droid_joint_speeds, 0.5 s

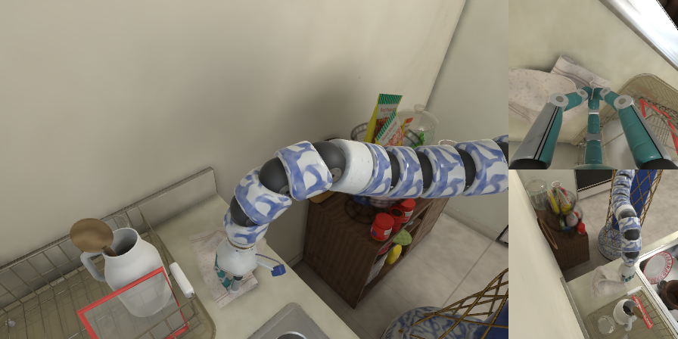R joints -58 18 27 12 32 -33 -22, 851 122 959, 22 9 -97, 68 70 22, 0, tips 0 -10 148, 5 4 148, -5 4 148. Torso joints 668. Camera 733 441 1573, 12 -76 -64, -99 -12 -4

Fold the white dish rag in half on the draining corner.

[0.01, 0.02, -0.04, -0.04, -0.10, 0.04, -0.05, 0.70, 0.000, 0.000, 0.000, 0.000, 0.000, 0.000, 0.000, 0.000, 0.000, 0.000]
